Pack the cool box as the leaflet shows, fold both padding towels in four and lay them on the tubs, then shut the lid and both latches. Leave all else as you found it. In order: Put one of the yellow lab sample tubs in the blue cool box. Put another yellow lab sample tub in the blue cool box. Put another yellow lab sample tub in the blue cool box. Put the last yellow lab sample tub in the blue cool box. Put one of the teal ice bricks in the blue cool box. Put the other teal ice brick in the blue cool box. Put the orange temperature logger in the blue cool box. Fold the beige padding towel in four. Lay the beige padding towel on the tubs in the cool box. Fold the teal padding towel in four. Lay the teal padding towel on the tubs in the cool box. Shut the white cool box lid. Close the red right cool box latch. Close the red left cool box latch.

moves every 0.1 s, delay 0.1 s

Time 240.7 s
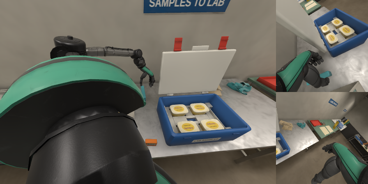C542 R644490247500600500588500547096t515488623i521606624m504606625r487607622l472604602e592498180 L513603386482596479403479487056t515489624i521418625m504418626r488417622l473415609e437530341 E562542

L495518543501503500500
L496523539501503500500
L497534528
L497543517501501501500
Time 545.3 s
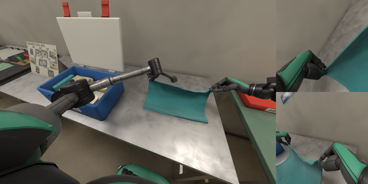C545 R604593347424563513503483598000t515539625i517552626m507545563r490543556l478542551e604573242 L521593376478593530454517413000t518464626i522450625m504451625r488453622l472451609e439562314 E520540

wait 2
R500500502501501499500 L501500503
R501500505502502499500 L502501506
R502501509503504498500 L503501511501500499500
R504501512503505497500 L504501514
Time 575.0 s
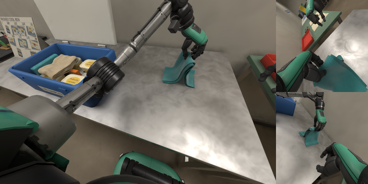C552 R596557298487598514473483595014t515526625i515568626m507543574r490540566l478539560e619555196 L554563349505599516407499537006t516463623i521441625m504442625r487447622l472446609e469550310 E520540

R499478498501500500500e498481499 L500476498e504478492
R499472498e498477500 L499472498501500500500e505473491
R499474499e498477500 L499474499e504472491
R500478500e497478500 L500478499e504473491
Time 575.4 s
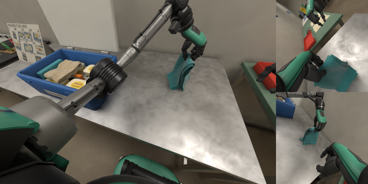C550 R597555301487598515473482595014t515526625i515568626m507543574r490540566l478539560e620556200 L556561352506598517407499537006t516463623i521441625m504442625r487447622l472446609e473551311 E520540

R500481501e497479499 L500481500e503474491
R500480500e497479499 L500481500e503474491
R500479500e497479500 L500479500e503473492
R500480500e497480500 L500480500e503474492
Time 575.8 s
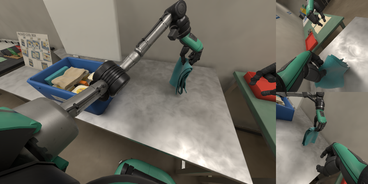C547 R598557305487598515474482595014t515526625i515568626m507543574r490540566l478539560e621558203 L558563356505598517407499537006t516463623i521441625m504442625r487447622l472446609e476550311 E520540

R500481500e497481500 L500481500e503474492
R500481500e497480500 L500481500e504474492
R500482501e497480500 L500482501e505474491
R500487500e496481498 L500488501500500500500e504477491
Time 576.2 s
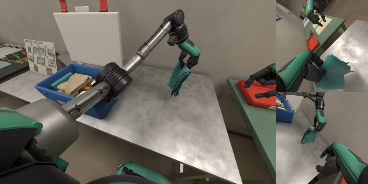C545 R600559309487598515474482595014t515526625i515568626m507543574r490540566l478539560e621560207 L559565359506598517407499537006t516463623i521441625m504442625r487447622l472446609e479549312 E520540

R500495500499500500500 Le504487494
hold
hold
L500499501500500500500
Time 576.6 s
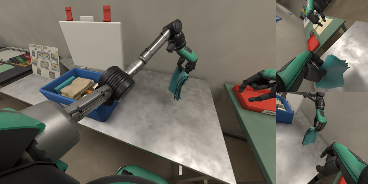C544 R601563311487598514474483595014t515526625i515568626m507543574r490540566l478539560e620561209 L560569362505599516407499538006t516463623i521441625m504442625r487447622l472446609e481549311 E520540

hold
hold
hold
hold
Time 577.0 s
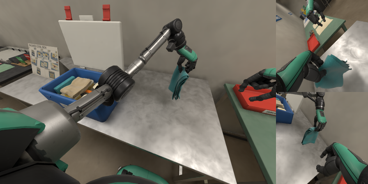C544 R601563311487598514474483595014t515526625i515568626m507543574r490540566l478539560e620560208 L560569361505599516407499538006t516463623i521441625m504442625r487447622l472446609e481549311 E520540

hold
hold
hold
hold
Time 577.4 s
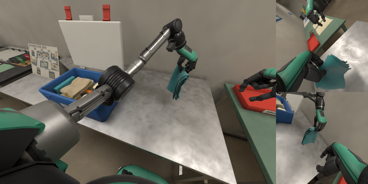C544 R601563311487598514474483595014t515526625i515568626m507543574r490540566l478539560e620560208 L560569361505599516407499538006t516463623i521441625m504442625r487447622l472446609e481549311 E520540

hold
hold
hold
hold
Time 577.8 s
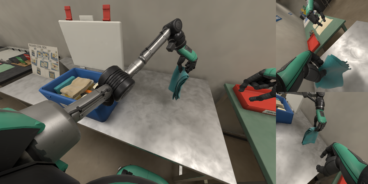C544 R601563311487598514474483595014t515526625i515568626m507543574r490540566l478539560e620560208 L560569361505599516407499538006t516463623i521441625m504442625r487447622l472446609e481549311 E520540

hold
hold
hold
hold
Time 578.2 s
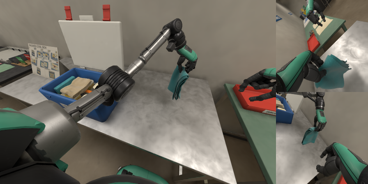C544 R601563311487598514474483595014t515526625i515568626m507543574r490540566l478539560e620560208 L560569361505599516407499538006t516463623i521441625m504442625r487447622l472446609e481549311 E520540

hold
hold
hold
hold
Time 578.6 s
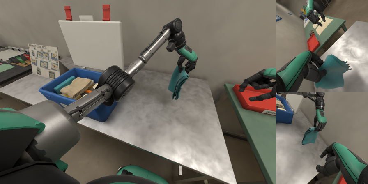C544 R601563311487598514474483595014t515526625i515568626m507543574r490540566l478539560e620560208 L560569361505599516407499538006t516463623i521441625m504442625r487447622l472446609e481549311 E520540

hold
hold
hold
hold
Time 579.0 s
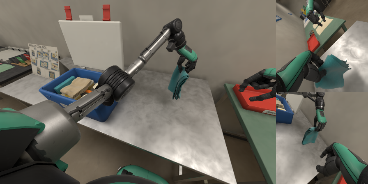C544 R601563311487598514474483595014t515526625i515568626m507543574r490540566l478539560e620560208 L560569361505599516407499538006t516463623i521441625m504442625r487447622l472446609e481549311 E520540

hold
hold
hold
hold
hold
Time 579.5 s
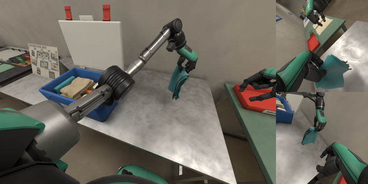C544 R601563311487598514474483595014t515526625i515568626m507543574r490540566l478539560e620560208 L560569361505599516407499538006t516463623i521441625m504442625r487447622l472446609e481549311 E520540

hold
L499498500
L495495499499498500500
L490491498499496499500e488507505
L483487497498494499500e479509507
L478483496498492498500e474509509
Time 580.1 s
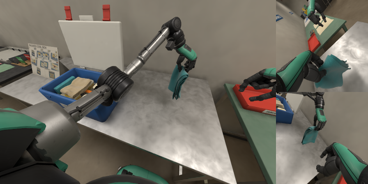C544 R601563311487598514474483595014t515526625i515568626m507543574r490540566l478539560e620560208 L558567361505599516406500535006t516463623i521441625m504442625r487447622l472446609e479550312 E520540

L476481496498491498500e471506509
L476482496498491498500e471503509
L475483496497492499500e471501508
L474485496497492499500e473503506
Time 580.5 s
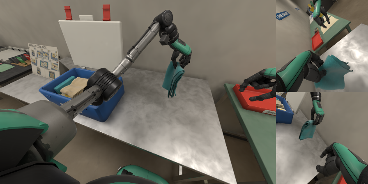C544 R601563311487598514474483595014t515526625i515568626m507543574r490540566l478539560e620560208 L549560359506599514403503523006t516463623i521441625m504442625r487447622l472446609e467553316 E520540

L473485497497491498500
L472485498497491498500
L472485499497491498500
L473486500497490499500
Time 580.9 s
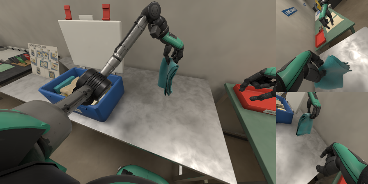C545 R601562311487598514474483595014t515526625i515568626m507543574r490540566l478539560e620560208 L538554358507599511401506511006t515463623i521441625m504442625r487447622l472446609e457554317 E520540

L473489500497490499500
L472491500498490498500
L471493500498490498500
L470493501498489498500
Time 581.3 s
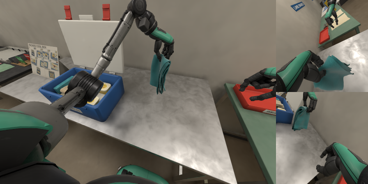C545 R601562311487598514474483595014t515526625i515568626m507543574r490540566l478539560e620560208 L527549358509599509400509497006t515463623i521441625m504442625r487447622l472446609e448557317 E520540

L470492501499489498500
L469493501499489499500
L469494501499490499500t503478491
L470494501499490498500
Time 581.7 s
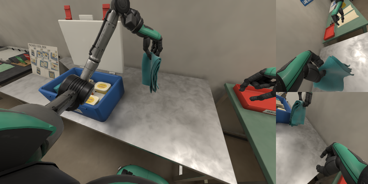C545 R601562311487598514474483595014t515526625i515568626m507543574r490540566l478539560e620560208 L515546358510599509403512481006t515463623i521441625m504442625r487447622l472446609e439559315 E520540

L471495501499489498500
L471496502499489498500
L470497503499490499500
L469496504499490499500
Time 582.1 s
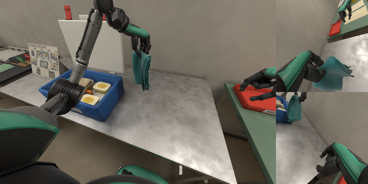C545 R601562311487598514474483595014t515526625i515568626m507543574r490540566l478539560e620560208 L502544359512599510407514466006t514463623i521441625m504442625r487447622l472446609e429561313 E520540

L469495504499489498500
L470495505498489498500
L471495505498490498500
L471497505499490499500
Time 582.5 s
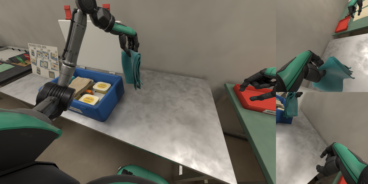C545 R601562311487598514474483595014t515526625i515568626m507543574r490540566l478539560e620560208 L490543361513599510414516452006t514463623i521441625m504442625r487447622l472446609e421562310 E520540

L471498506499489499500
L471499508499489499500
L470499510500490499500
L470499510500491500500
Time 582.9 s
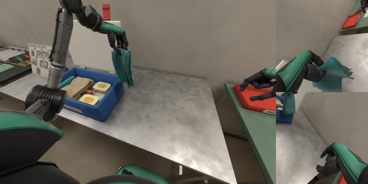C545 R601562311487598514474483595014t515526625i515568626m507543574r490540566l478539560e620560208 L478542363514599510422517440006t514463623i521441625m504442625r487447622l472446609e414562306 E520540

L471501510500491500500
L472502510500491500500
L473501509500492500500
L472500508500492501500
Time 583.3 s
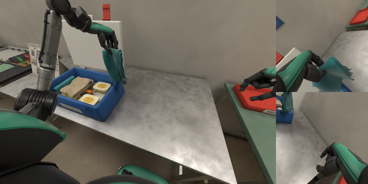C545 R601562311487598514474483595014t515526625i515568626m507543574r490540566l478539560e620560208 L466542368513598512431518430006t513463623i521441625m504442625r487447622l472446609e408562302 E520540

L472500508500492501500
L472501509500492500500
L473502509500492500500
L473502509500491500500
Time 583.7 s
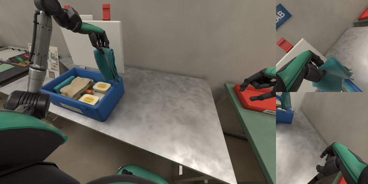C545 R601562311487598514474483595014t515526625i515568626m507543574r490540566l478539560e620560208 L454543371511598513439517423006t513463623i521441625m504442625r487447622l472446609e404561299 E520540

L473503509500490500500
L472504509500490501500
L472505510500490501500
L473507510500490500500
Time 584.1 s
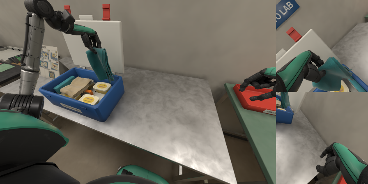C545 R601562311487598514474483595014t515526625i515568626m507543574r490540566l478539560e620560208 L443544375509598515450517415006t513463623i521442625m504442625r487447622l472446609e400561296 E520540

L477512512500491500500
L482517514500492500500
L486522515500494501500
L489523513500495501500m500508497
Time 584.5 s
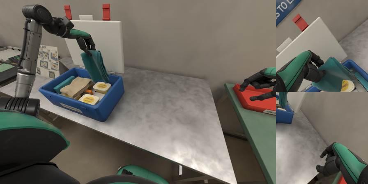C545 R601562311487598514474483595014t515526625i515568626m507543574r490540566l478539560e620560208 L433549380508598516461517410006t513463623i521442625m504442625r487447622l472446609e398562293 E520540

L493519511501496500500
L497514508501497500500
L499507504
L500502502500499500500
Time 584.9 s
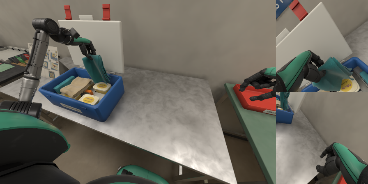C545 R601562311487598514474483595014t515526625i515568626m507543574r490540566l478539560e620560208 L430557385506598516466518408006t512463623i521442625m504442625r487447622l472446609e399565292 E520540

hold
hold
hold
hold
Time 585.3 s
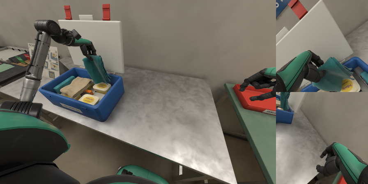C545 R601562311487598514474483595014t515526625i515568626m507543574r490540566l478539560e620560208 L429558385506598516467518407006t512463623i521442625m504442625r487447622l472446609e399565292 E520540

hold
hold
hold
hold
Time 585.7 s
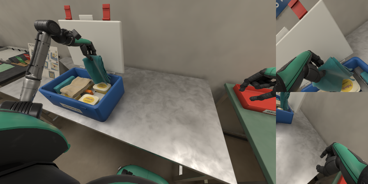C545 R601562311487598514474483595014t515526625i515568626m507543574r490540566l478539560e620560208 L430558385506598516467518407006t512463623i521442625m504442625r487447622l472446609e399565292 E520540

hold
hold
L502500503
L503502507501500499500
L504504512502500499500
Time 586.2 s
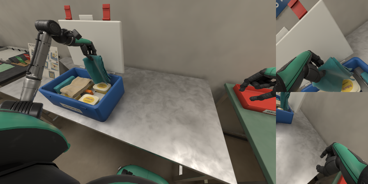C545 R601562311487598514474483595014t515526625i515568626m507543574r490540566l478539560e620560208 L430558386506598517467518407006t512463623i521442625m504442625r487447622l472446609e399565292 E520540

L505506514504500499500
L504510512504500499500
L503514508504500499500
L501516502
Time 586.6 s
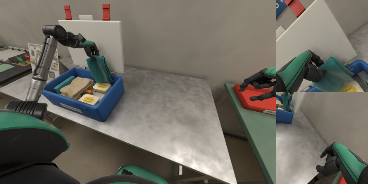C545 R601562311487598514474483595014t515526625i515568626m507543574r490540566l478539560e620560208 L432561391508598521467522408006t512463623i521442625m504442625r487447622l472446609e401567293 E520540

L499517496
L497518492e500514487
L496518490
L496516489501500499500
